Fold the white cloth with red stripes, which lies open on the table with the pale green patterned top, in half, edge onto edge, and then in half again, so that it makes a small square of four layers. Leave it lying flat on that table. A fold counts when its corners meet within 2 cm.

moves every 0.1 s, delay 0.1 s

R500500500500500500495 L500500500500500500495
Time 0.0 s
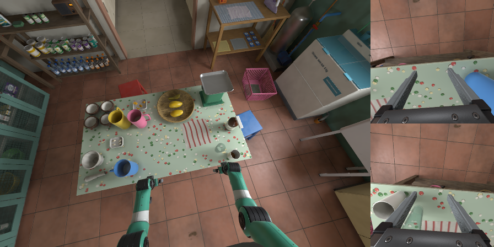C569 R560732253500600500402500482080e557628210 L447732235500600500402500482080e455627193

R498495512503500500500 L502495515503502501500
R494487530509500501490 L506486538507505502490
R491478547513499502500 L511477558512508503500
R489473552515499502495 L516473565513509503495
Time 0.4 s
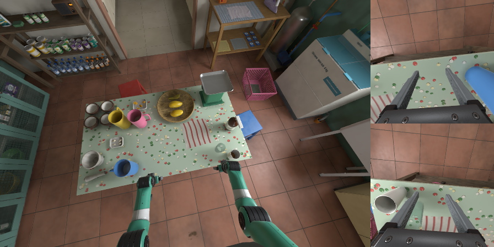C569 R558729259500600506402501482070e557628210 L449729243499600505401499485070e456627194

R488471551515499502500 L521471564514510502500
R487469549516499503495 L525469563514509501495
R486467548516498503500 L529467559514509501500
R486466545515498503494 L532466556513509500494
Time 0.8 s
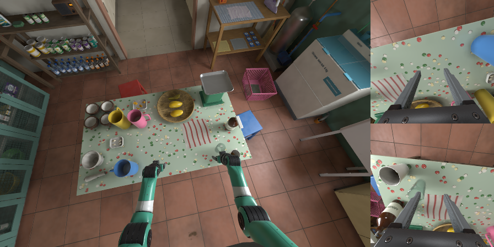C569 R554719277497597524402502481060e556627211 L456719265497598522400498496060e458626200

R485464543515498503500 L535464553513509500500
R484463540514499504495 L538463551513509499495
R484461538514498504500 L541461547513509499500
R483460536514498504495 L544460544513509498495
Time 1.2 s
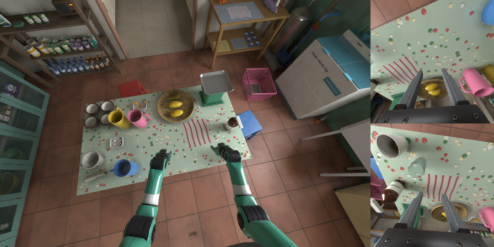C569 R549706293493591541402502479049e556627211 L469706284501593537400498507049e461624205

R484459534514498504500 L546459540513508498500
R483458531514498504495 L548459537513508497495
R482457529514498504500 L549457533513508497500
R482456526514498504495 L550456530512508497495
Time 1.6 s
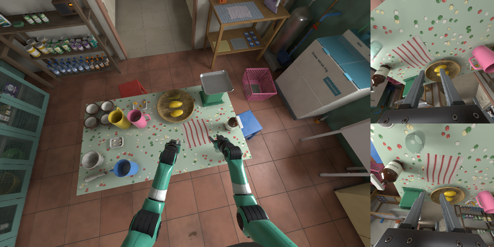C569 R543691305488582555403501477039e555627211 L486691298507586551401498517039e466622209

R482455524514498505500 L552455526512508496500
R483455522513498505500 L553455523511508496500
R486464517510498504500 L542464517509507496500
L524479509
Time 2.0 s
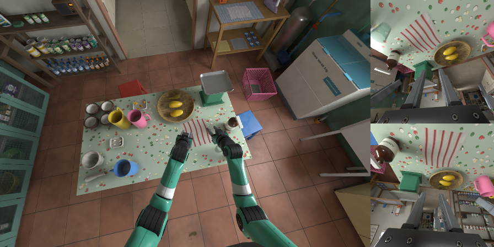C569 R537674314482570569403500474034e554627211 L506674307517577562404500527034e472619213

R497493503 L508493503
hold
hold
hold
R500502500 L499502500
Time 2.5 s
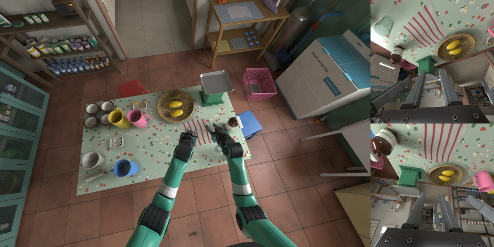C569 R536672315481569570403500474034e554627211 L508672308519575563404500529034e473618214

R500505500e500504499 L499505500e500504499
R500509500e500509499 L500509500e500509499
R500513500e500514499 L500513500e500515499
R500517500e500518499 L500517500e500519499
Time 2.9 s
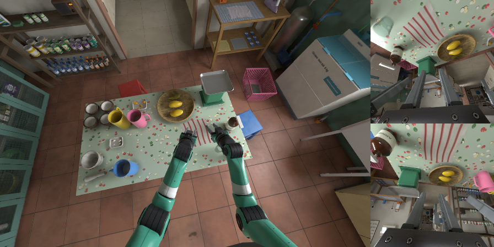C569 R536672315481569570403500474034e554627211 L508672308519575563404500529034e473618214

R500522500e500522499 L500522500e500522499
R500526500e500525499 L500527500e500525499
R500530500e500526500 L500531500e500526500
R500531500e500526500 L500531500e500526500
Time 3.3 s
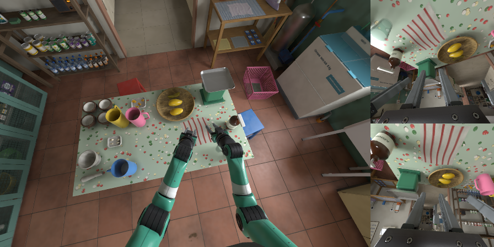C569 R536673315481569570403500474034e554626211 L508673308519575563404500529034e473617214

R500530500e500526500 L500529500e500526500
R500527500e500526499 L500526500e500526499
R500526500e500526499 L500525500e500526499
R500525500e500526499 L500525500e500526499
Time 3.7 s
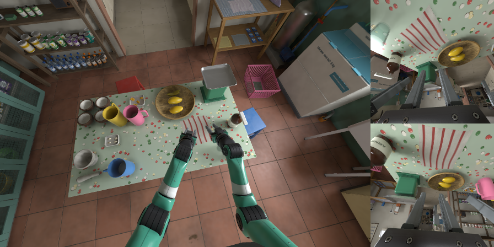C569 R536674315481569570403500474034e554626211 L508674308519575563404500529034e473617214

R500526500e500526500 L500526500e500526500
R500526500e500526500 L500527500e500526500
R500525500e500526500 L500526500e500526500
R500526500e500526499 L500526500e500526500
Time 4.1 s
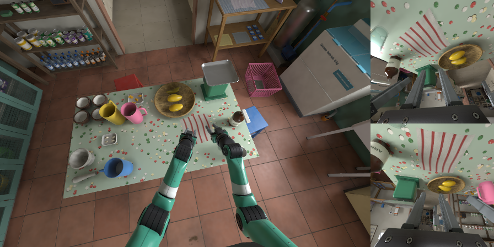C569 R536674315481569570403500474034e554626211 L508674308519575563404500529034e473617214

R500525500e500526499 L500525500e500526499
R500527500e500526499 L500526500e500526500
R500525500e500526500 L500525500e500526499
R500526500e500526500 L500526500e500526500
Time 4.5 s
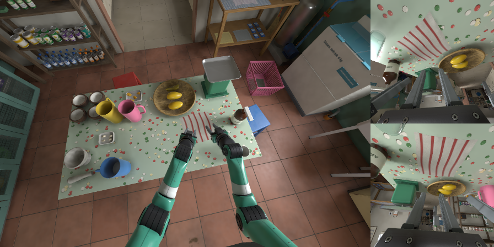C569 R536674315481569570403500474034e554626211 L508674308519575563404500529034e473617214

R500525500e500526500 L500525500e500526499
R500526500e500526500 L500526500e500526500
R500527500e500526500 L500526500e500526500
R500525500e500526499 L500526500e500526500
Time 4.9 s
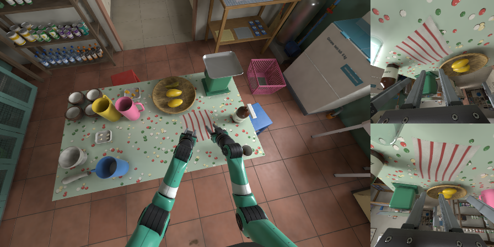C569 R536674315481569570403500474034e554626211 L508674308519575563404500529034e473617214

R500525500e500526499 L500525500e500526500
R500525500e500526499 L500525500e500526499
R500527500e500526500 L500526500e500526500
R500526500e500526500 L500526500e500526500
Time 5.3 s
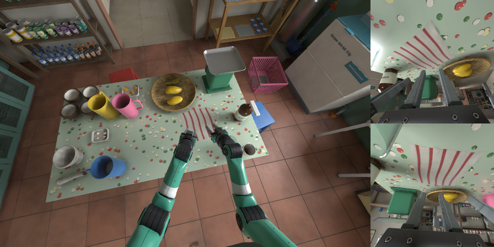C569 R536674315481569570403500474034e554626211 L508674308519575563404500529034e473617214

R500526500e500526500 L500526500e500526500
R500525500e500526500 L500525500e500526500
R500525500e500526500 L500525500e500526500
R500525500e500526500 L500526500e500526500
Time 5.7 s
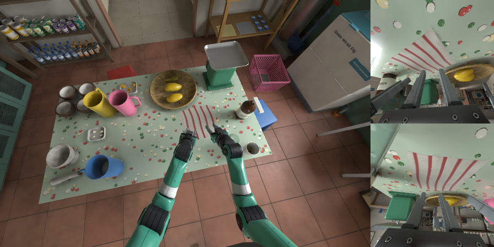C569 R536674315481569570403500474034e554627211 L508674308519575563404500529034e473618214

R500526500e500526500 L500526500e500526500
R500524500e500526499 L500524500e500526499
R500521500e500526499 L500520500e500526499
R500516500e500521499 L500516500e500522499
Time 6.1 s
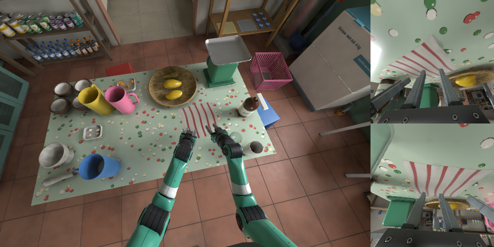C569 R536673315481569570403500474034e554626211 L508673308519575563404500529034e473617214

R500511500e500515500 L500512500e500515499
R500506500
hold
hold
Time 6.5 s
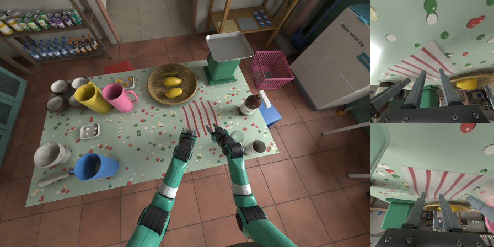C569 R536672315481569570403500474034e554627211 L508672308519575563404500529034e473618214

hold
R498512504498500500500 L501512503
R496522507496500499500 L501522507499500501500
R495528510495499498500 L501529508
R495526509495499498500 L501526508
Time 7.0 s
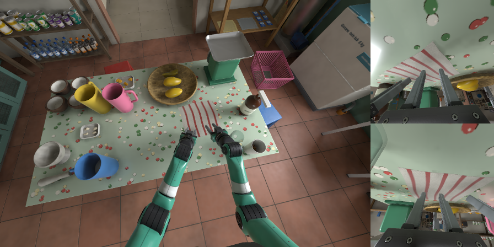C569 R535675316481571568403500474034e554627213 L508675309519576563404500529034e474617215

R497522505 L500522504
R499517502 L500516502
R500510500 L500510500499500500500
R500506497 L499506498
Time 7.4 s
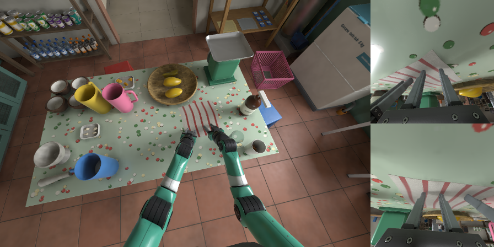C569 R534683318482574565404500473034e553625219 L509683311518576563404500529034e476614220

R496506487 L495507488
R491507475 L489507476
R484507459 L482506460500501500500
R479507447500499500500 L477506448500502500500
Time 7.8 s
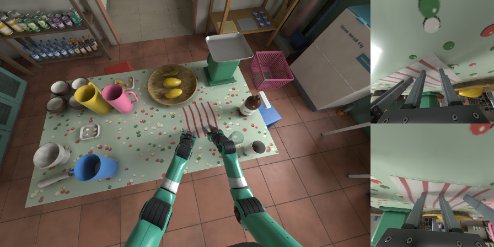C568 R533683316482573566404500473034e553626215 L508684310519575563404500529034e474616217

R477507442 L475506443501502500500
R477507441 L475506443501502500500
R477507441499499500500 L475507443501502500500
R477507441499499501500 L475507443501502500500
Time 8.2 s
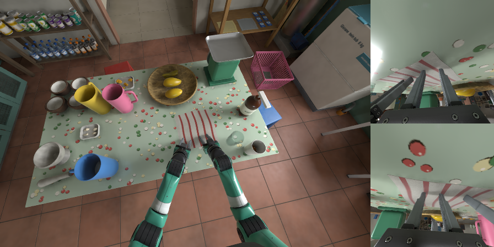C568 R525683300481571567404501473034e555629200 L500683293521573565405500531034e465626197

R477507440500499501500 L475507442500502500500
R478507442500499501500 L475507443499502501500
R481507447500499500500 L478507449498502501500
R485507457500499500500 L482506458497502501500
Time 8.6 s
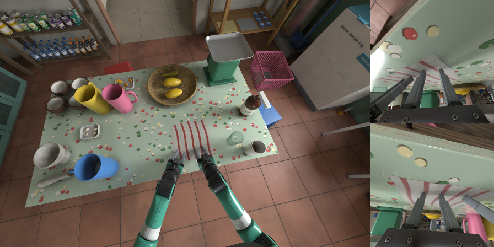C568 R516683279480569569404500472034e564628186 L491683274523571566406500533034e456629173

R491507471 L488506472
R496507484499500500500 L494506483
hold
hold
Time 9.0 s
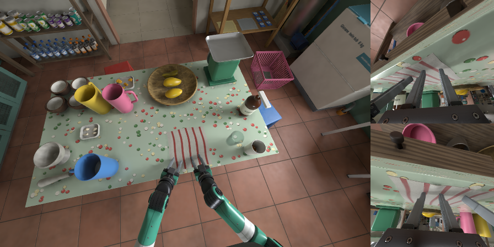C568 R513683271479568571404500471034e567627185 L487683266524571566406500535034e455628168

hold
R503506486498500500504 L499506485497500501500
R504505477499499500500 L501505477496500502500
R506505470500499500500 L503505470
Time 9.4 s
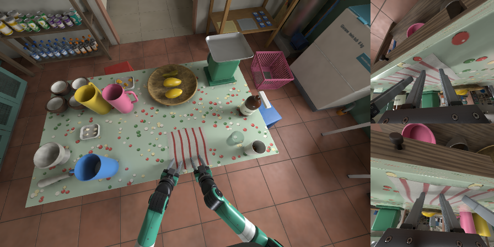C568 R513683270479567571404500471037e568627185 L487683265524572565406500535034e455628167

R507504471501499500500 L505504471
R506499479502499501500 L503499479500500500500
R504493488503499501500 L501492487502500499500
R503484493504499502500 L501483493504500498500
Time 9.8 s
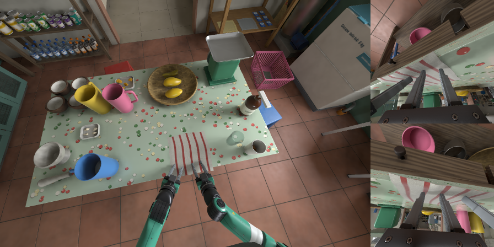C568 R514683262477565572405500470038e575625183 L488683257523573565406499534034e451627162

R500475497506498502500 L501475497505500498500
R501471495506498502500 L501472495506500498500
R501472493506498502500 L502472492506500498500
R502480494 L501480494
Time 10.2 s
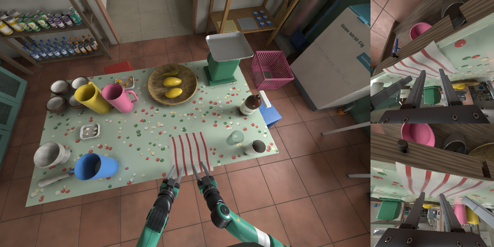C569 R515674260474560576405500468038e580623182 L489675255525568569406500534034e449625158

hold
hold
hold
hold
hold
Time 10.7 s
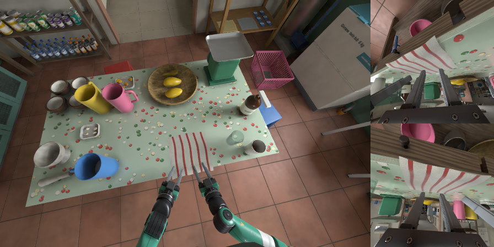C569 R515671259473558577406500467038e583622182 L489671254525566571406500534034e447625156

hold
B496499500
B486494500
B471488500
R502501497500500500500 B457482500
B448479500
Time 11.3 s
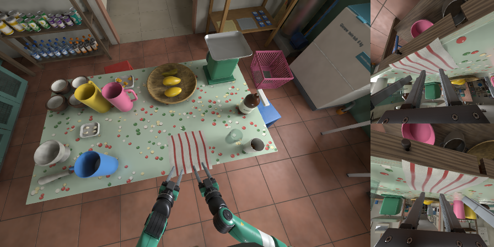C568 R515671259473557577406500467038e583622181 L489671255526566571406499534034e447625155

B446479501
B450480501
B459484500
B473489500
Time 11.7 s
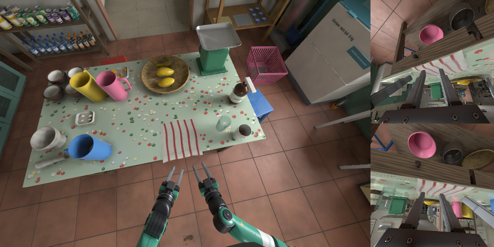C569 R515671259473558577406500467038e583622182 L489671254526566571406500534034e447624156

hold
hold
hold
hold
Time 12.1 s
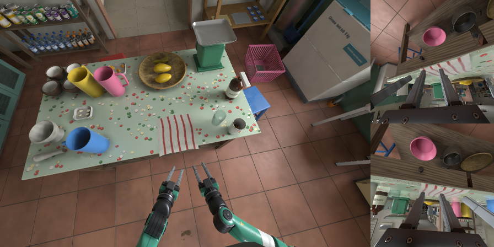C569 R515671259473557577406500467038e583622182 L489671254525566571406500534034e447624156

hold
hold
R500501501501499499500 L499501501500501501503
R500504502505495492500 L496504502502504508500
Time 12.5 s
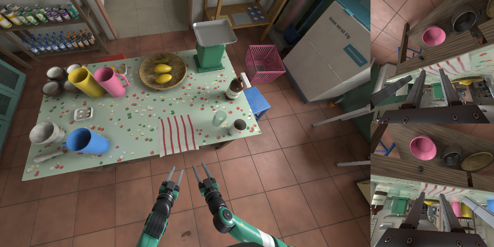C569 R515671259473557577406500467038e583622182 L489671254525566571406500534034e447625156

R500508505510489484503 L491508503505508516504
R498511507514486478500 L488511505507511522500
R498512508515485476504 L487512505507511524500
R499512507515486476500 L487512505507511525500
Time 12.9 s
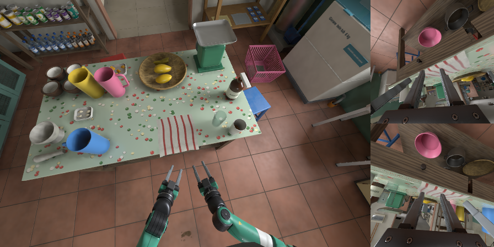C569 R515673260474554580411518458041e582623183 L486673255521566572410484541038e447625156

R499512507515486476500 L488512505507511525504
R499512507515487475500 L487512505508511524500
R499511507515487475503 L487512505509510524500
R499511507515488474500 L487512505510509524500
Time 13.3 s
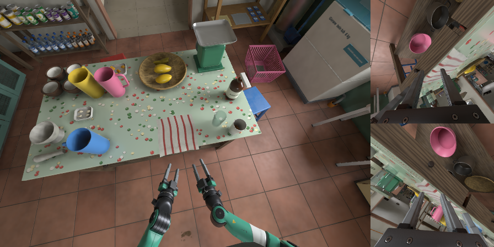C569 R514677263475547585429551451042e580624185 L482678257511564576426454550042e447625158

R499511507514489474500 L488512505511508525504
R499511507514490474500 L488511505512508525500
R499511507514491475503 L488510505513507526500
R500511507514491474500 L489510504514506527500
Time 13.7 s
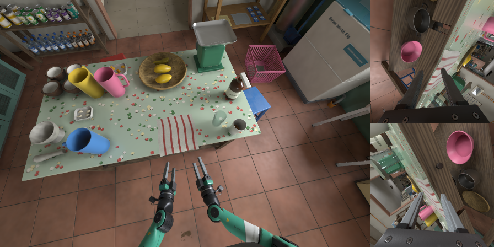C569 R514681266476539589457578454045e575626188 L477682259502555583449429548046e446625160

R499511507513491474500 L489510505515504528504
R499511507513492473500 L489510505515503529500
R499510506512493475500 L490508505513502527500
R500507504508496482500 L494505503509501519500
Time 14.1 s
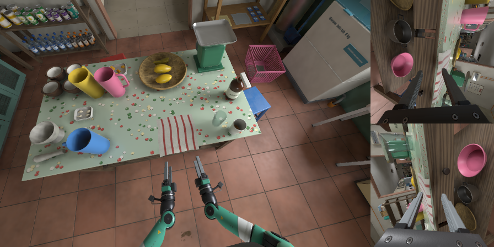C569 R514685268478531592490593466048e570627191 L473686261491539592480409536050e447627166

R500504502504498492503
L499501500501500503500
R500501500500500500500 L500500500
R500500500
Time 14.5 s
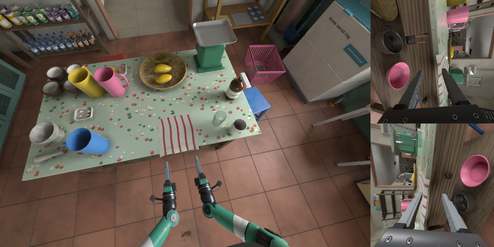C569 R514687269479528594506596473051e566628192 L472687261486529595496404528050e450628171

hold
hold
hold
R498500512 L497500512501500500500
R495500524 L495500525
